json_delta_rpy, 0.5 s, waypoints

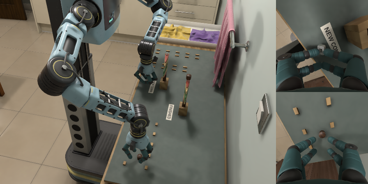R 357 -426 63, 0 0 -100, 98 -18 0, 28, tips 18 -22 131, 19 22 131, -19 22 131, -19 -22 131. L 264 55 36, 0 0 -100, 91 -42 0, 7, tips 19 10 108, 19 -13 109, -19 -7 108, -19 5 109. Base. Camera 527 -1064 976, -20 73 -66, 96 27 2

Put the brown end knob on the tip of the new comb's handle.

{"right": {"position": {"x": 0.2, "y": -0.1, "z": -0.1}, "grip": 0.26, "index": {"index_x": 0.0, "index_y": 0.1, "index_z": -0.1}, "middle": {"middle_x": 0.0, "middle_y": 0.1, "middle_z": 0.0}, "ring": {"ring_x": 0.0, "ring_y": -0.1, "ring_z": -0.1}}, "left": {"position": {"x": 0.0, "y": 0.1, "z": 27.8}, "rotation": {"roll": 0.1, "pitch": 0.1, "yaw": 3.9}, "grip": 0.00, "thumb": {"thumb_x": 0.0, "thumb_y": -1.6, "thumb_z": -0.5}, "index": {"index_x": 0.0, "index_y": 2.9, "index_z": -1.7}, "middle": {"middle_x": 0.0, "middle_y": 3.8, "middle_z": -2.3}, "ring": {"ring_x": 0.0, "ring_y": -3.7, "ring_z": -2.3}}, "base": {"forward": 0.6, "left": 0.1, "turn_left": 0.0}}
